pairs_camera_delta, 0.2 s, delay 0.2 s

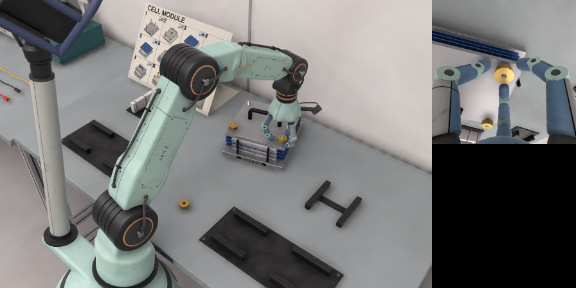R 203 -19 1369, 2 75 66, -62 53 -58, 44, tips 0 -30 147, 27 14 147, -26 15 146. Base. Camera 991, -2 -75 -66

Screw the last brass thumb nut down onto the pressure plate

position x=-12 y=-33 z=-36 rotation rx=+0.9 ry=-12.9 rz=-14.9 grip=+1 thumb thumb_x=+0 thumb_y=-1 thumb_z=+0 index index_x=-1 index_y=+1 index_z=+0 middle middle_x=+0 middle_y=+0 middle_z=+0 | base forward=+0 left=+0 turn_left=+0.0
